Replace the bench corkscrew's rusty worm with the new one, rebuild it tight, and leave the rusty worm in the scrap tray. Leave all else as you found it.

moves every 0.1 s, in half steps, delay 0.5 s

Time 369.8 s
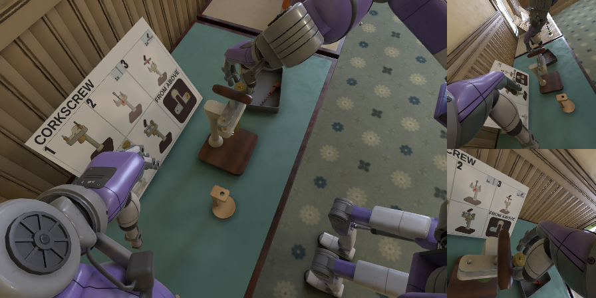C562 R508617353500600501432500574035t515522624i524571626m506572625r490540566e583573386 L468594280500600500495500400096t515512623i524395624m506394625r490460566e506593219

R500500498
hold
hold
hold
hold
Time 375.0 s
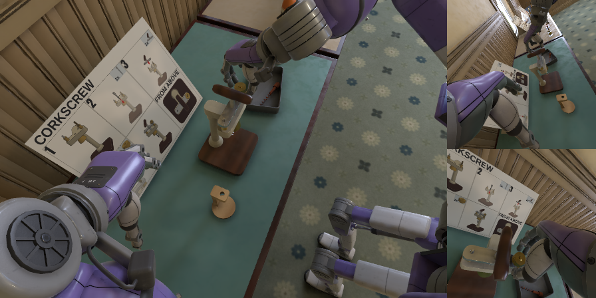C562 R508617353501600500419500559034t515522624i524572625m507571625r490540566e587574389 L468594280500600500495500400096t515512623i524395624m506394625r490460566e506593219

R500500500500500500500
hold
hold
hold
hold
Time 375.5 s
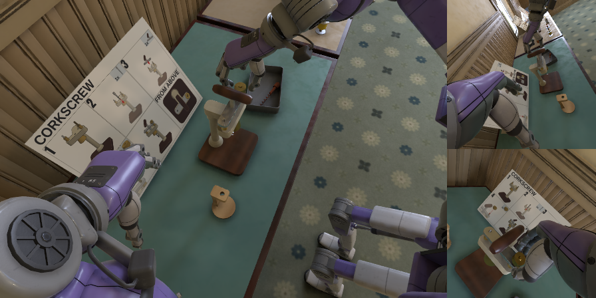C562 R508617353500600500401500514034t515522624i524572625m507571625r490540566e593579395 L468594280500600500495500400096t515512623i524395624m506394625r490460566e506593219

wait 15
Rt500503500i500496500m500496500
Rt500504500i500495500m500495500
Ri500495500m500495500
Rt500503500i500495500m500495500
Rt500503500i500495500m500495500
Rt500503500i500499500m499500500
Rt500503501m500501500
Rt500505499i499495499m500496499
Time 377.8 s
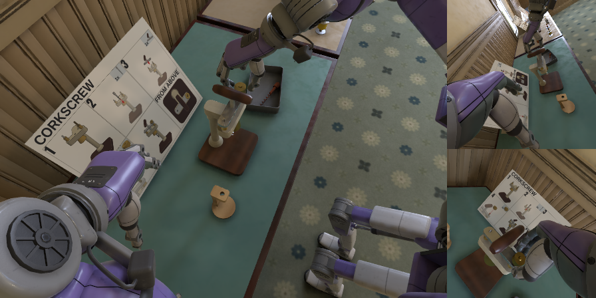C562 R508617353500600500401500514027t515525624i524567625m506567625r490540566e593579395 L468594280500600500495500400096t515512623i524395624m506394625r490460566e506593219

Rt501512496i499490497m500491497r500500497
Rt502519493i498486496m499488495
R500502500500510500500r500500497
R502500499500544500500t502519494m500489496r500500497e484476484
R502500499500574500500
R500502498500586500500r500500497
